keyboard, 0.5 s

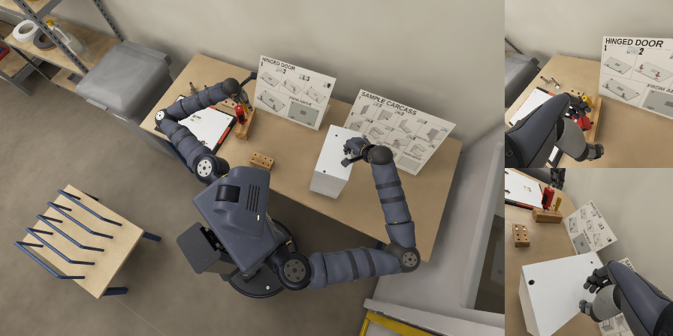R 285 973 461, 0 100 0, -22 0 98, 21, tips 15 29 124, 21 64 126, 4 64 125, -13 66 122, -28 68 109. L -135 1000 779, 33 93 -14, 34 -26 -90, 65, tips 15 -7 125, 21 -87 125, 4 -87 125, -13 -88 122, -27 -88 110. Base. Camera 1282, -10 91 40, 99 11 0

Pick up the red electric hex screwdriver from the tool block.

L> a39 f22 w20 i7 e8 j16
